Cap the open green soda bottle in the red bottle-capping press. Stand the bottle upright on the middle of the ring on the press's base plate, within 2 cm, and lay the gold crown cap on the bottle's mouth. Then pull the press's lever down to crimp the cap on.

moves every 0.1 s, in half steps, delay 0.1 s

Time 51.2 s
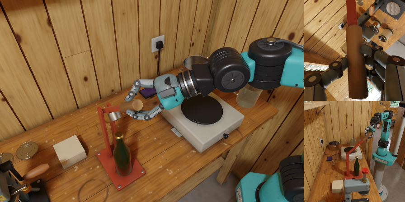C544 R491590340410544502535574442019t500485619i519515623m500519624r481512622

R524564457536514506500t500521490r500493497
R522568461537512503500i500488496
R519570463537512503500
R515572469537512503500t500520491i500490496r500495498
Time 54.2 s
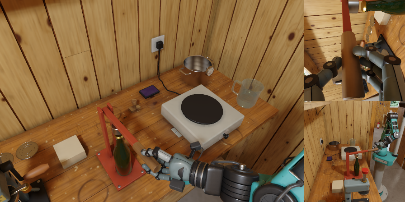C544 R500622326414526543523597488024t500475622i519506618m500513621r481507619

R487424519463486500500t500490499i500519503m500513501r500518503
R484426524465486498500t500487499i500521503m500515501r500520503
R481430527466486497500t500489499i500516502m500511501r500515502
R479432531465486496500t500492499i500510502m500507501r500509501
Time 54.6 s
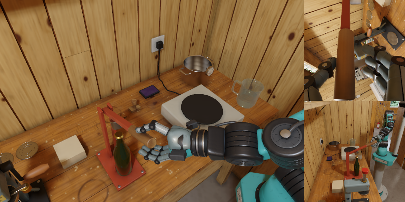C544 R496605331410536525526590464048t500464622i519524622m500526622r481524622

R479434534466486494500i500505501
R477436538466486494500m500502500r500503500
R473442539466486494500t500501500
R471446543465486496500t500503500i500501500
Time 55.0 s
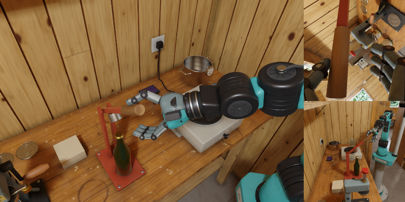C544 R492592338410543507533577446059t500458621i519531623m500531623r481531623

R469448544465486496500t500504500
R468452548463488497500t500505500
R466456550465488498500t500505500
R466462552465490498500
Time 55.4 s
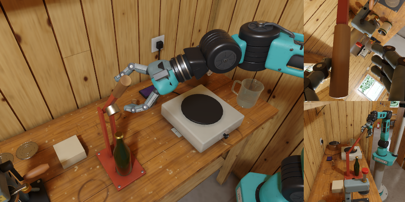C544 R486582346412545490540562433057t500460621i519531623m500532623r481532623

R464466554463490500500t500504501
R464470554463492503500
R464474554463494503500
R464478554464496504500t500501500
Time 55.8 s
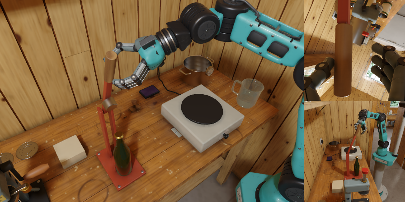C544 R478575358413541473544543422053t500464622i519531623m500532623r481532623

R464484551466498503500
R473490539473500505500
R481494527480500504500t500499500
R490494513t500500501
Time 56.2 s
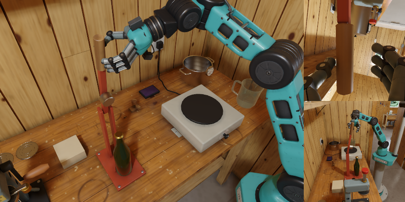C544 R472571368412531463545525414053t500464622i519531623m500532623r481532623

Rt500501500
Rt500502500
Rt500503500
R503500500
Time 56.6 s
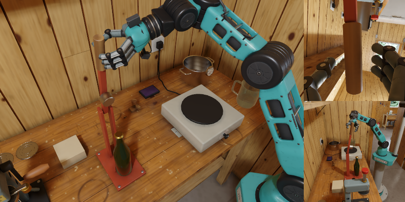C544 R470570369412529462545521413052t500465622i519531623m500532623r481532623

R518502509
R535504517
R553506516
R563512510
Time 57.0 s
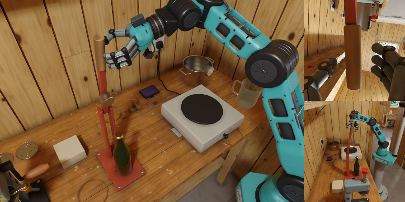C544 R474571371412529462545521413050t500467622i519531623m500532623r481532623

R577516501
R580518493
R571514487
R549512493
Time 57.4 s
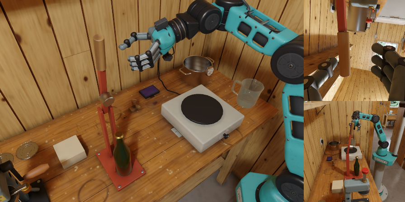C544 R491575371412529462545522413050t500467622i519531623m500532623r481532623

R524508498
R509502498
hold
R500500500498500501500
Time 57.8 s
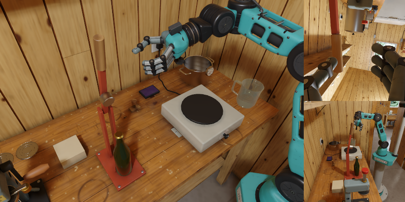C544 R496576371412529462545522413050t500467622i519531623m500532623r481532623

hold
hold
hold
hold
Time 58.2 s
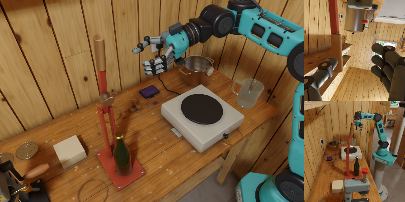C544 R496576371412528462545521413050t500467622i519531623m500532623r481532623

hold
hold
hold
hold
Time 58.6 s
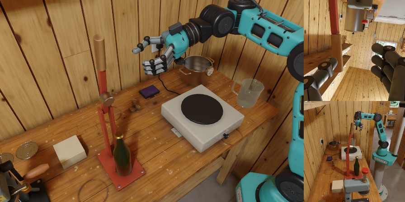C544 R496576371412528462545521413050t500467622i519531623m500532623r481532623

hold
hold
hold
hold
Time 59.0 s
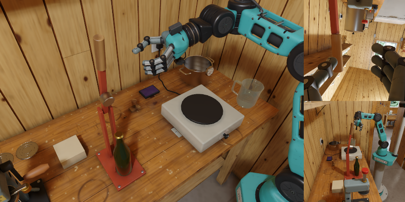C544 R496576371412528462545521413050t500467622i519531623m500532623r481532623

done
